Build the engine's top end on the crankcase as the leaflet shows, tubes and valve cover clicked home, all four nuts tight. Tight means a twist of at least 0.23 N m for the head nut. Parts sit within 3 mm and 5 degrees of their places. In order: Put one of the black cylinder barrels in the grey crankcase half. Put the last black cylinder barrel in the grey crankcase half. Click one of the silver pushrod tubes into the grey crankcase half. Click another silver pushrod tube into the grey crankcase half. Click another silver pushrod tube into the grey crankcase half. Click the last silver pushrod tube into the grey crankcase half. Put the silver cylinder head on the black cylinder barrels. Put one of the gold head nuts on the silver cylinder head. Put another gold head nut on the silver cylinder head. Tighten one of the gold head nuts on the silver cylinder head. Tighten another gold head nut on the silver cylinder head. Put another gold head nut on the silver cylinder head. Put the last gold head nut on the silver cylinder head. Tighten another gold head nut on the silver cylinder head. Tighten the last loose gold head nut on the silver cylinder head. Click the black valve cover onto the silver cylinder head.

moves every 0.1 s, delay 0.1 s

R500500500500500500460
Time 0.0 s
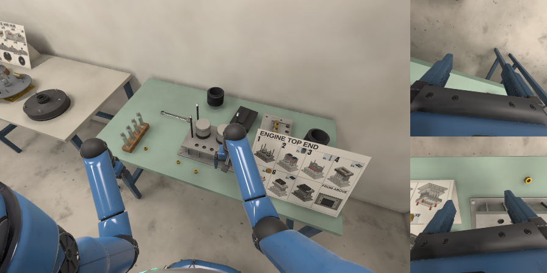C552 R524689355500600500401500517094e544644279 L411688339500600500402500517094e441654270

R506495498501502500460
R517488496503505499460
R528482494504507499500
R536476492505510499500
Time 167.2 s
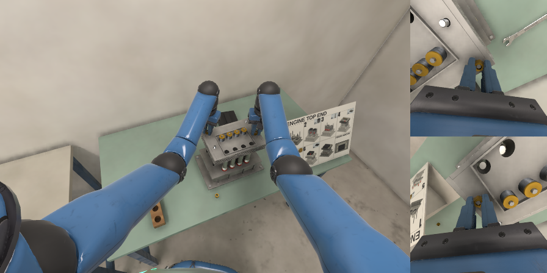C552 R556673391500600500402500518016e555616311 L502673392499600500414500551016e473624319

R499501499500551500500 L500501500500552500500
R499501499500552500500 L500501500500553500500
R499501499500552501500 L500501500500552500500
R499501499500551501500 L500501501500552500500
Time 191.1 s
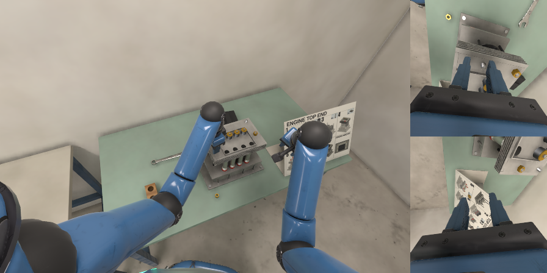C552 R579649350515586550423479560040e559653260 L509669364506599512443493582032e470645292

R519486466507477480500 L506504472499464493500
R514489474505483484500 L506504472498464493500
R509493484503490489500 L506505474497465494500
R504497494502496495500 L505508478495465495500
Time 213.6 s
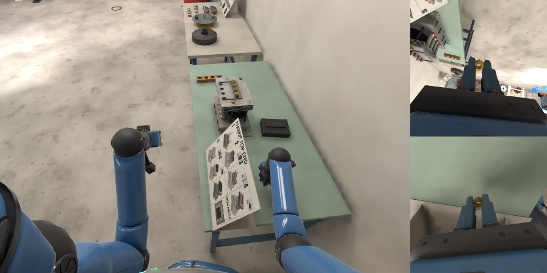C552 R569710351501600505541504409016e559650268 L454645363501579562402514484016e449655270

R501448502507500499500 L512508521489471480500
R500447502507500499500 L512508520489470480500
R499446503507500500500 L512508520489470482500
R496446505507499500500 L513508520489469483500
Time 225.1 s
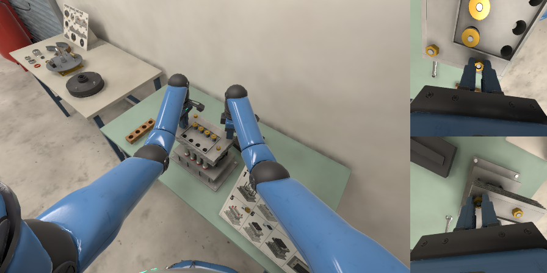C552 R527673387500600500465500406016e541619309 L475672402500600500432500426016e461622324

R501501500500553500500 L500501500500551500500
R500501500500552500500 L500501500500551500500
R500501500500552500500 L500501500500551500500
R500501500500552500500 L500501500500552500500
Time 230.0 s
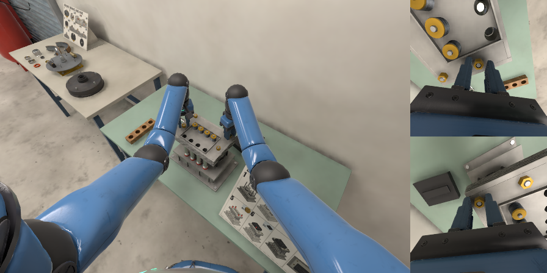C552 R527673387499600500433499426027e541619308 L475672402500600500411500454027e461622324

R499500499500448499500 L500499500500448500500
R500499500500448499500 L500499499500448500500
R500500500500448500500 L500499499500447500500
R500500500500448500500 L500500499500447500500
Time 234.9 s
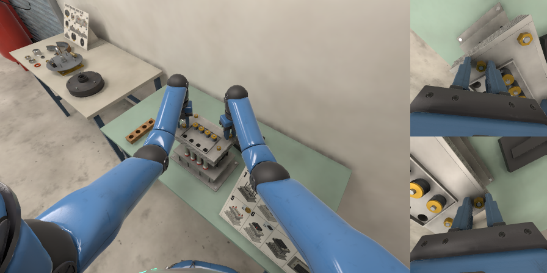C552 R527674387501600500591499541027e542619308 L474672402500600500600500506027e461622324

R501499500500496500500 L502499499500497500500
R500500499500477500500 L502499499500478500500
R500500499500457500500 L502498500500458499500
R500499500500449500500 L501498500500449500500
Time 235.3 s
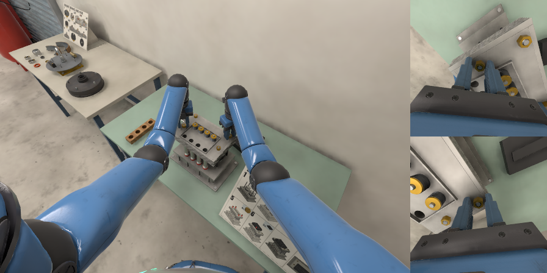C552 R527673387500600501584499554027e541619308 L474672402500600500598500521027e461622324

R500499500500448500500 L500498499500447500500
R500499500500448500500 L500498499500447500500
R500500500500447500500 L499499499500447500500
R500499500500447500500 L500499500500448500500
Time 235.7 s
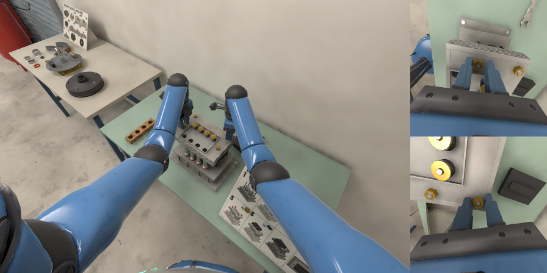C552 R526673387500600501521499598027e541619308 L474671402500600500554500584027e460622324

R500499499500448500500 L500500500500448500500
R500499499500448500500 L500499500500447500500
R500500500500447500500 L500499499500447500500
R500500500500447500500 L500499499500448500500
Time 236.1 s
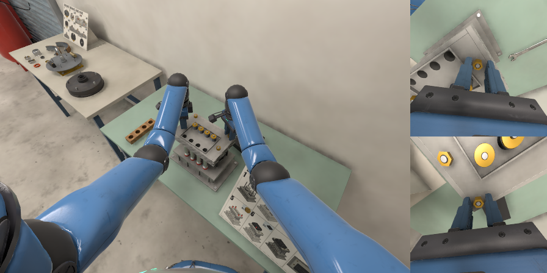C552 R526673386499600501436499577027e541619308 L474671402500600500467500594027e461622324

R500500499500447500500 L500500499500447500500
R500500499500448500500 L500500500500447500500
R500499500500448500500 L500500500500448500500
R500499500500447500500 L500499500500448500500
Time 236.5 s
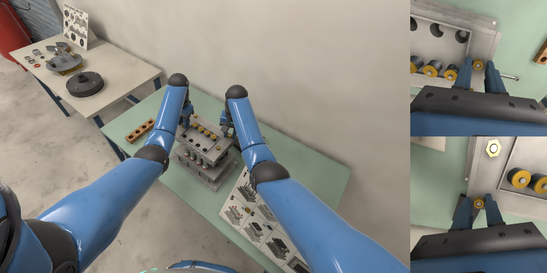C552 R527673386499600500400499507027e541619308 L475671402500600500409500542027e461622324

R500500500500447500500 L500499499500447500500
R500500499500448500500 L500500499500447500500
R500499500500448500500 L500500499500447500500
R500500500500447500500 L500499500500448500500
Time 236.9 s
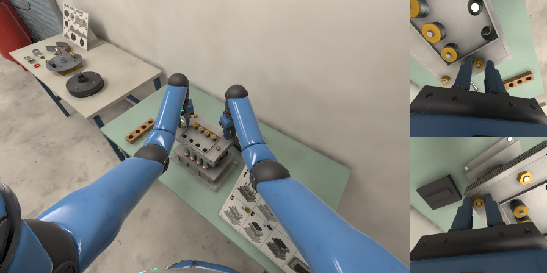C552 R527673386499600499426499433027e541618309 L475671402500600500407500463027e461622324

R500500500501447500500 L500499500500448500500
R500500499501448500500 L500500500500447500500
R500499499500448500500 L500500500500447500500
R500499500500447500500 L501500500501448500500
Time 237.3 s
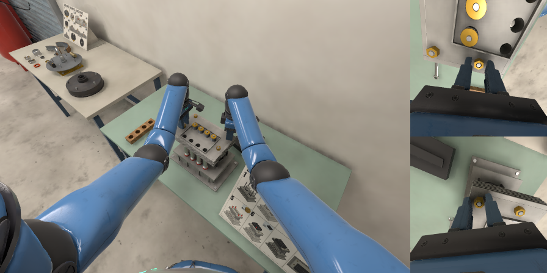C552 R527673387500600500497499400027e541619308 L475671402500600499462499407027e461622324

R500499500500447500500 L501501499501448500500
R500500499500447500500 L500502499500447500500
R500500499501451500473 L500501500500451500473
R500500500501470500500 L500500500500470500500
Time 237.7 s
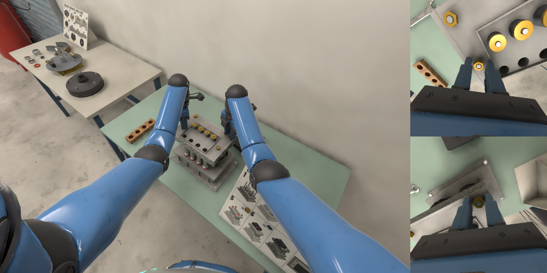C552 R527673387500600499570499428027e541619308 L475672402500600500540500408027e461622324

R500499500500490500500 L500500500500489500500
hold
hold
hold
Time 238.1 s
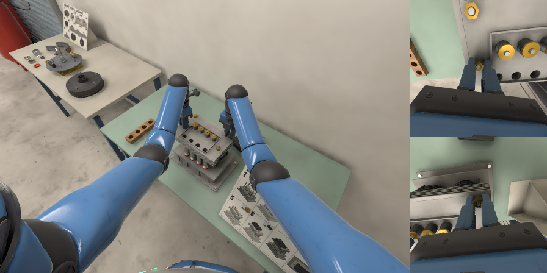C552 R527673388500600500581500442016e541619309 L475672402500600499556500417016e461622324

R500500499500504500500 L499500500501504500500
R500500499500522500500 L499500500501523500500
R500500499500542500500 L499500500500543500500
R500500500500551500500 L499500500500551500500
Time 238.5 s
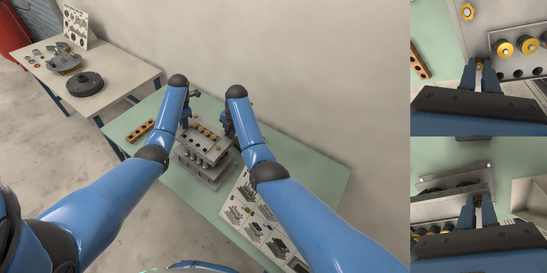C552 R527673387500600500572500430016e541619308 L475672402500600500543500410016e461622324

R500500500500552500500 L499500500500553500500
R500500500500552500500 L499500500500553500500
R500500500500553500500 L499500501500553500500
R500500500500553500500 L499500501500553500500
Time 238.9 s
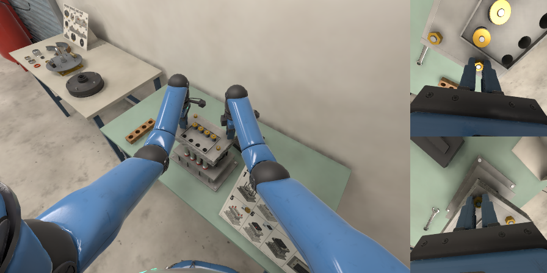C552 R527673387500600500491500400016e541619308 L475672402500600500457500410016e461622324

R500500500500553500500 L499500501500553500500
R500500500500553500500 L499500501500553500500
R500500500500552500500 L499500501500553500500
R500500501500552500500 L499500501500553500500
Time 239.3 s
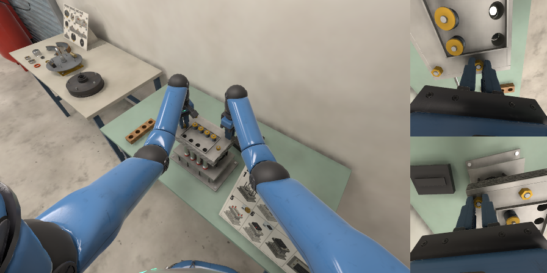C552 R527673386500600500422500438016e541619308 L475672402500600500405500469016e461622324

R500500501500553500500 L499500501500553500500
R500500501500553500500 L500500501500553500500
R500500501500553500500 L500500501500553500500
R500500501500552500500 L500500501500553500500
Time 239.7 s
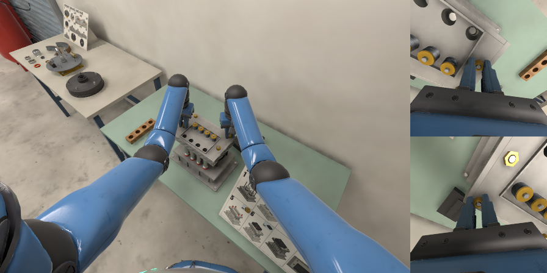C552 R527673386500600500401500513016e541619309 L475672402500600500412500547016e461622324

R500500501500552500500 L500500501500553500500
R500500501500553500500 L500500501500552500500
R501500501500553500500 L500499501500552500500
R501500501501553500500 L500499501500553500500
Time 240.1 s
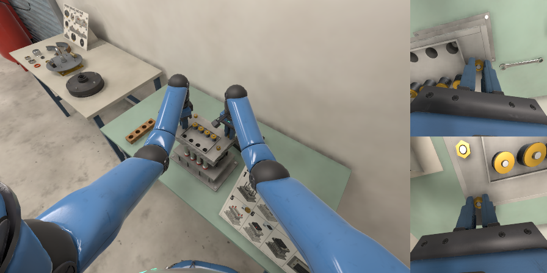C552 R526673387500600500441500581016e541618309 L474672402500600500473500596016e461622324

R501500500501553500500 L500499500500553500500
R501500500500552500500 L500499500500553500500
R501500500500552500500 L500499500500553500500
R501500500501553500500 L500499500500552500500
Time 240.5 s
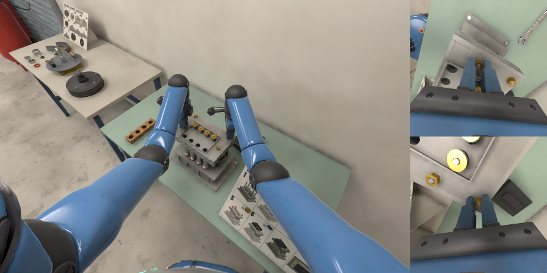C552 R526673387500600500507500600016e541619308 L474672402500600500542500591016e461622323

R501500500500553500500 L500500500500552500500
R501500500500553500500 L500500500500553500500
R501500500500549500500 L500499500500549500500
R500500500500530500500 L500499500500530500500
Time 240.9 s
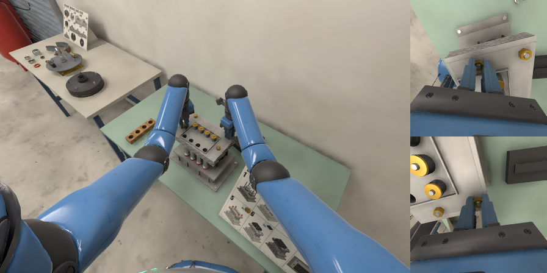C552 R526673387500600500577500564016e541619309 L474672402500600500595500532016e461622324

hold
L500499500500502500500
R500500500500500499500
hold
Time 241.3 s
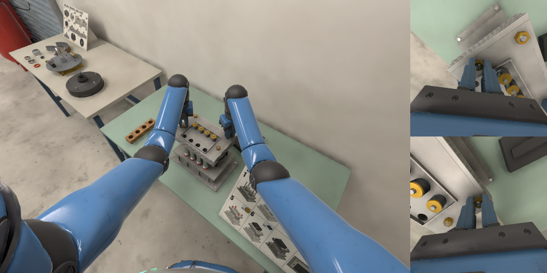C552 R526673388500600500591500541016e541618309 L474672402500600500600500506016e461622324

hold
R500500499500500500514 L500499500500499500515
R500500499500500500511 L500499500500499500511
L500499500500500500500
hold
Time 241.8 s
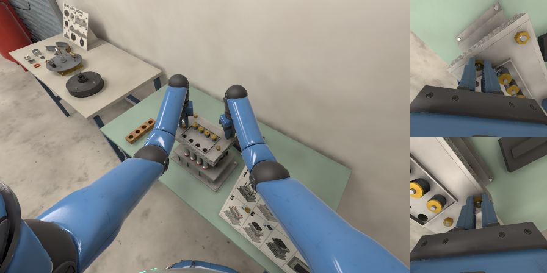C552 R527673387500600500591500541016e541619308 L473672402499600500600500507027e460622323

hold
R501500500
R502499500500497500500 L502500499500496500500
R501499500500479500500 L502499499500479499500
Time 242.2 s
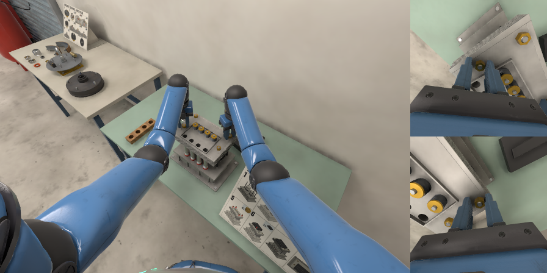C552 R526674387500600500591500542027e541619308 L474672402500600500600500507026e461622324

R501499500500460500500 L502498499500460499500
R501499500500452500500 L501498500500452500500
R500499500500450500500 L501498500500450500500
R500500499500450500500 L500498499500450500500
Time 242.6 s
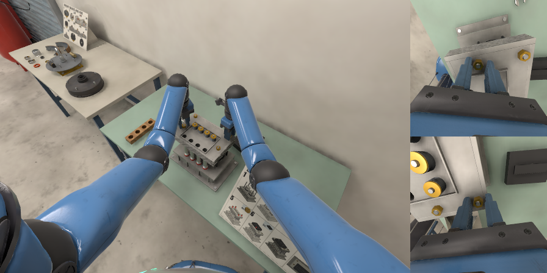C552 R526673387500600500552500585027e541618309 L474672402500600500579500561027e461622324

R499500499500450500500 L499499499500450500500
R500499499500450500500 L499500499500450500500
R500499500500451500500 L500500500500451500500
R500500500500451500500 L500500500500451500500
